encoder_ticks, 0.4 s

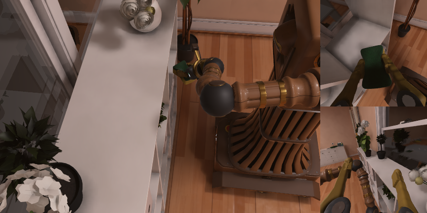R joints 129 48 78 133 30 16 112, 385 21 581, 41 91 -7, 84 -41 -36, 100. L joints 91 16 53 108 21 40 91, 462 -38 120, 49 -48 -73, -70 -71 -1, 39. Torso joints 314. Camera 416 760 1141, 10 -51 -85, -99 -13 -4
3510,2597,2939,3566,2390,2227,3319,100,3086,2228,2651,3275,2283,2506,3086,39,314

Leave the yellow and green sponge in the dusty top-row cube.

3509,2597,2940,3566,2390,2226,3319,100,2976,2094,2678,2960,2304,2446,3095,37,314
